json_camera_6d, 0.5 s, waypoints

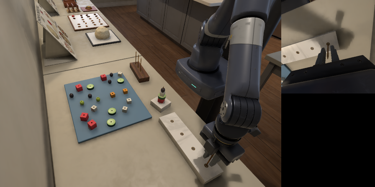R 222 209 552, -4 74 67, 43 61 -66, 19. Base. Camera 590, 5 -75 -66
{"arm": {"position": [0.222, 0.209, 0.552], "rotation": [0.901, -0.259, 0.348, 0.432, 0.615, -0.660], "gripper": 0.019}, "base": [0.000, 0.000, 0.000]}

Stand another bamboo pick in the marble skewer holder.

{"arm": {"position": [0.224, 0.189, 0.537], "rotation": [0.901, -0.260, 0.349, 0.433, 0.615, -0.659], "gripper": 0.019}, "base": [0.000, 0.000, 0.000]}
